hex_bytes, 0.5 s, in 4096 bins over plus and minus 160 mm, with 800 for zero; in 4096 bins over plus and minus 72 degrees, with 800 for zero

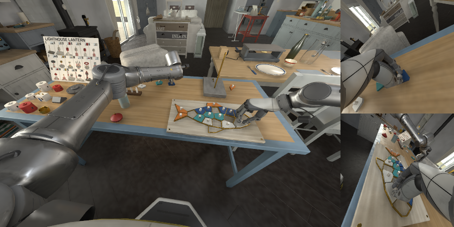R 344 412 357, -15 99 6, -85 -16 51, 3, tips 17 40 133, 25 59 135, 6 59 135, -11 46 60. L 8 429 749, -1 100 7, 17 7 -98, 7, tips 16 -37 135, 26 -61 136, 7 -59 136, -11 -43 71. Base. Head 7 45. Camera 441, 0 71 70, 100 0 0

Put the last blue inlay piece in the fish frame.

7FE81E82786B7EB7FFFFF800800800800800800800800800800800800800800800800800800FFF8077897D87F88077ED7F383B7E78008007D9800800800800800
